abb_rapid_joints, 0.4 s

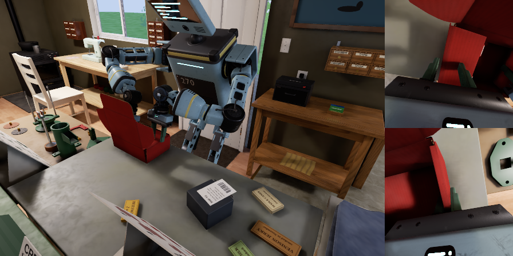R joints 122 33 -123 111 61 -59 -90, 508 -158 828, 35 -1 -94, 0 -100 1, 9. L joints 87 22 -67 105 56 -101 71, 500 68 897, 21 -4 -98, 0 -100 4, 46. Torso joints 424. Base. Camera 1112 695 1424, -72 -50 -48, -58 81 2
T_ROB_R: MoveAbsJ [121.5,32.9,-122.7,111.3,61.0,-59.2,-89.8], vmax, fine, tool0;
T_ROB_R: g_MoveTo 8.8;
T_ROB_L: MoveAbsJ [87.4,22.3,-66.6,104.7,56.4,-101.3,71.2], vmax, fine, tool0;
T_ROB_L: g_MoveTo 46.5;
Set_torso [423.5];
Set_base [0.0,0.0,0.0];

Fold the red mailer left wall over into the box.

T_ROB_R: MoveAbsJ [121.0,32.5,-123.0,110.5,61.4,-58.9,-90.3], vmax, fine, tool0;
T_ROB_R: g_MoveTo 0.0;
T_ROB_L: MoveAbsJ [85.8,24.4,-65.9,105.7,56.8,-97.6,70.7], vmax, fine, tool0;
Set_torso [425.1];
